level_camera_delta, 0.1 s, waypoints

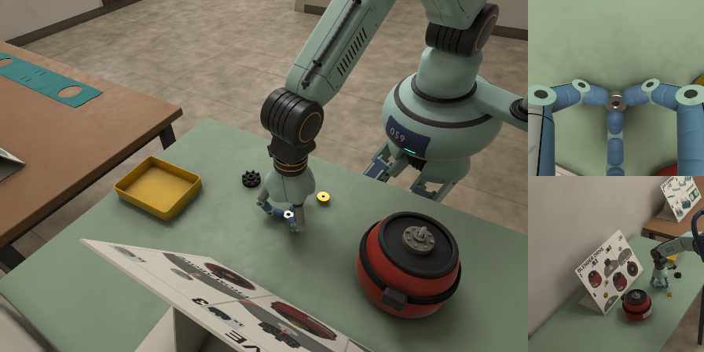R 33 534 405, 0 100 0, 98 0 -19, 17, tips 0 -17 132, 15 8 132, -15 7 132. Camera 537, -3 71 70, 100 4 0

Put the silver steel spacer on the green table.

R500503499500500500485t500502499i496499498m504498498
